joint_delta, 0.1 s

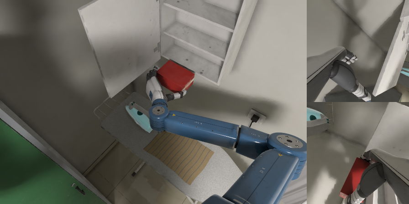R joints 48 54 -76 118 -19 -70 13, 782 -331 1354, 66 -70 -29, 73 69 0, 136, tips 22 -21 171, 30 155 172, 6 153 175, -17 153 171, -40 148 145. L joints 121 -1 -84 48 76 -107 49, 821 -42 1883, -14 21 -97, -97 -20 10, 136, tips 21 15 175, 30 -148 177, 6 -149 178, -18 -150 173, -40 -147 146. Torso joints 815. Camera 112 -215 2165, 57 -2 -82, -10 -99 -4

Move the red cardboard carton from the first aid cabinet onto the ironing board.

R465469473480430491534500t496508501i500492503m500491502r501493502l500501499 L500500500499500500500500
